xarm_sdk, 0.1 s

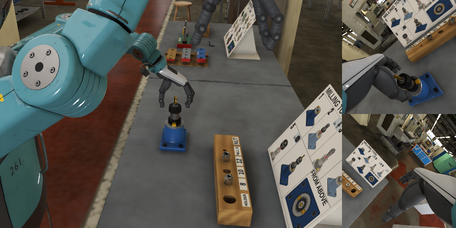R 564 -104 529, 0 0 -100, 100 0 0, 96, tips 15 -12 123, 21 106 124, 4 106 125. L 498 411 152, 0 0 -100, -100 -9 0, 71, tips 15 -4 124, 21 -90 126, 4 -90 125. Base. Camera 450 -661 691, 3 88 -48, 100 -2 3
right.set_servo_cartesian([563.6, -103.9, 529.5, -180.0, 0.0, 90.0])
right.set_gripper_position(850)
right.move_thumb(15.0, -12.0, 123.1)
right.move_index(21.2, 105.6, 124.3)
right.move_middle(4.0, 106.3, 125.3)
left.set_servo_cartesian([498.0, 411.1, 151.7, -179.9, 0.0, -84.8])
left.set_gripper_position(630)
left.move_thumb(15.0, -3.7, 124.2)
left.move_index(21.3, -89.8, 125.6)
left.move_middle(4.2, -89.8, 125.3)
base.move(0.0, 0.0, 0.0)

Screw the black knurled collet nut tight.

right.set_servo_cartesian([563.7, -103.9, 529.4, -180.0, 0.0, 90.0])
left.set_servo_cartesian([497.9, 411.3, 171.4, -179.9, 0.0, -84.8])
left.set_gripper_position(696)
left.move_thumb(15.0, 0.4, 124.2)
left.move_index(21.3, -93.9, 125.6)
left.move_middle(4.2, -93.9, 125.3)
